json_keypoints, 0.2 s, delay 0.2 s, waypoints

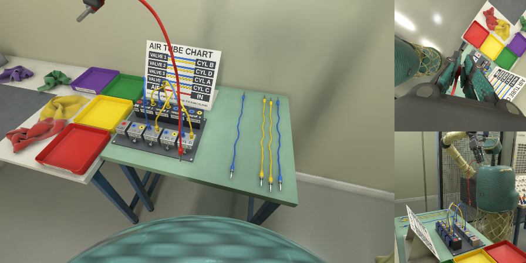R 464 176 1391, -5 40 -91, 99 11 0, 12. Camera 128 1 1453, 65 1 -76, 2 -100 0
{"arm": {"points": [469.8, 127.5, 1500.5, 447.8, 174.2, 1391.0, 480.0, 177.8, 1390.9]}}

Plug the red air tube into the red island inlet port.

{"arm": {"points": [466.3, 210.1, 1492.1, 456.0, 255.9, 1381.2, 476.4, 256.1, 1381.2]}}
